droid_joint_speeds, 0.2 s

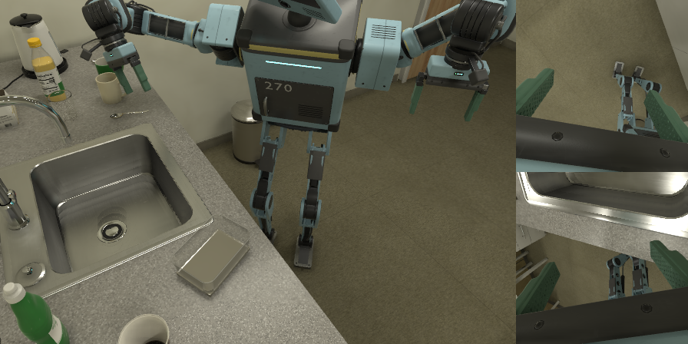R joints 73 98 -23 114 -57 92 -127, 361 -423 397, 18 39 -90, -42 -80 -43, 110. L joints 14 130 29 100 132 -95 26, 407 383 481, 0 0 -100, 0 -100 0, 110. Torso joints 430. Camera 1213 153 965, -71 -18 -68, -24 97 0

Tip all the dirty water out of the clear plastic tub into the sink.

[0.42, -0.38, -0.38, 0.13, -0.10, -0.05, 0.30, 0.00, 0.02, 0.00, 0.01, 0.00, 0.01, -0.02, 0.00, 0.00, -0.005]
